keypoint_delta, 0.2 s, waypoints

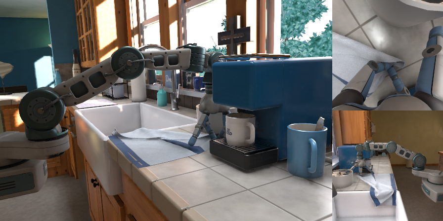R 162 266 935, 3 100 5, 67 1 -75, 0, tips 0 -7 158, 124 0 138, 0 12 158, -124 0 138. Camera 285, -1 17 99, 100 5 0

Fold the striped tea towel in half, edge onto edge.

R498502502499500500499500500t500505499i499500501m500495499r500500500
